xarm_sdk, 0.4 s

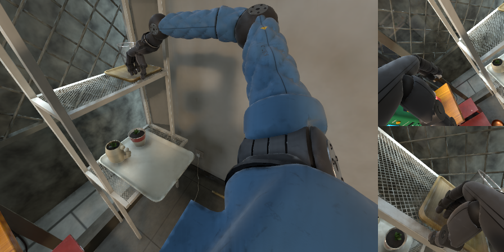R 624 -501 1170, 17 0 -98, 98 0 17, 36, tips 17 21 124, 26 73 125, 6 73 125, -15 74 121. L 428 -59 1365, 0 0 -100, -100 0 0, 96, tips 17 13 122, 29 -106 123, 6 -107 125, -18 -107 121. Camera 97 -75 1395, 42 -66 -62, -85 -53 0
right.set_servo_cartesian([623.8, -500.8, 1170.4, 170.0, 0.0, 89.8])
right.set_gripper_position(319)
right.move_thumb(17.1, 20.5, 124.0)
right.move_index(25.9, 72.9, 125.0)
right.move_middle(5.6, 73.1, 124.6)
right.move_ring(-15.0, 73.8, 121.2)
left.set_servo_cartesian([428.2, -58.6, 1365.3, 179.9, 0.1, -90.0])
left.set_gripper_position(850)
left.move_thumb(16.8, 12.6, 122.0)
left.move_index(29.1, -106.0, 123.5)
left.move_middle(5.6, -106.9, 124.6)
left.move_ring(-18.0, -107.0, 121.0)

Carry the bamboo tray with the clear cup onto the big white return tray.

right.set_servo_cartesian([623.2, -501.7, 1159.9, 170.0, 0.0, 89.7])
right.set_gripper_position(323)
right.move_thumb(17.2, 20.2, 124.1)
right.move_index(25.7, 73.1, 125.0)
right.move_middle(5.6, 73.4, 124.8)
right.move_ring(-15.3, 73.6, 121.2)
left.set_servo_cartesian([427.9, -58.6, 1365.3, 179.9, 0.1, -90.0])
